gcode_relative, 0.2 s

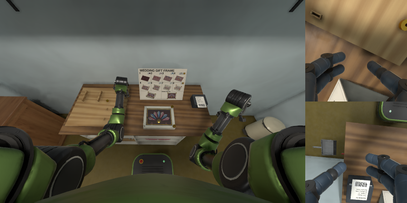R 391 -473 1030, -1 0 -100, -18 98 0, 31, tips 0 -25 145, 12 24 147, -12 24 146. L 676 237 897, -1 0 -100, 94 34 -1, 36, tips 0 27 145, 12 -26 146, -12 -26 146. Base. Head 0 57. Camera 116 -4 1654, 53 0 -85, 0 -100 0

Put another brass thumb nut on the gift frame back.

T1 G91 G1 X0.0 Y0.0 Z0.0 A0.0 B0.0 C0.0 S31.2
T2 G91 G1 X32.8 Y46.5 Z-3.4 A-0.4 B0.0 C4.1 S35.6
